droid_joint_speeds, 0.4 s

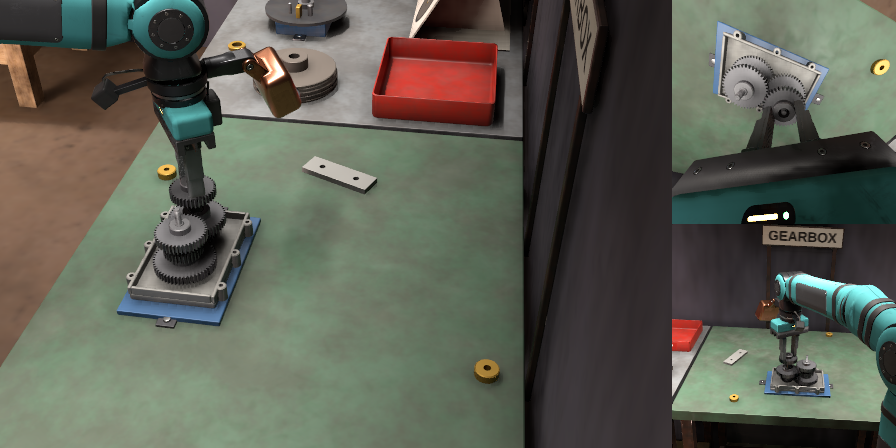R joints 13 -4 104 0 80 -10, 604 -128 955, 0 0 -100, 6 100 0, 29. Camera 379 -986 1563, 35 70 -62, 89 -46 -1

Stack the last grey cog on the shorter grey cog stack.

[0.00, 0.00, 0.01, 0.00, -0.01, 0.00, 1.00]
